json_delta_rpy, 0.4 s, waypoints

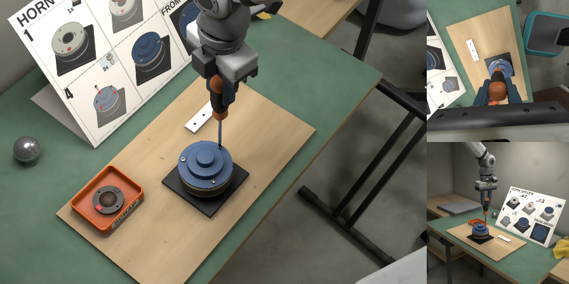R 515 218 249, 0 0 -100, -97 -23 0, 29. Camera 0 494 1014, 48 -24 -84, -45 -89 1

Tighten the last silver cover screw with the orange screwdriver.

{"arm": {"position": {"x": 1.5, "y": -0.8, "z": -3.2}, "rotation": {"roll": 0.0, "pitch": 0.0, "yaw": -57.1}, "grip": 0.00}}
